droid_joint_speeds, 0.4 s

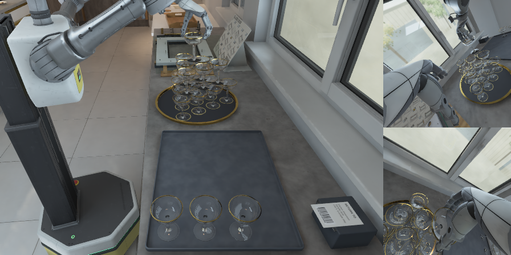R joints 116 43 -85 84 -96 96 -87, 634 -42 375, -1 0 -100, 85 -52 0, 78, tips 9 -9 133, 25 84 135, 6 88 136, -11 86 131. L joints 11 96 19 127 111 -55 3, 517 348 384, 23 -21 -95, -71 63 -31, 104, tips 9 10 133, 25 -112 135, 6 -113 135, -11 -113 131. Torso joints 676. Base. Camera 250 -1123 704, 26 77 -58, 95 -32 0

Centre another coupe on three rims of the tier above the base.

[0.05, -0.33, 0.02, -0.30, -0.01, -0.01, -0.06, 0.39, 0.000, 0.000, 0.000, 0.000, 0.000, 0.000, 0.000, 0.000, 0.000, 0.000, 0.000, 0.000, 0.00, 0.00, 0.00, 0.00, 0.00, 0.00, 0.00, 0.00, 0.000, 0.000, 0.000, 0.000, 0.000, 0.000, 0.000, 0.000, 0.000, 0.000, 0.000, 0.000, 0.000, 0.000, 0.000, 0.000]
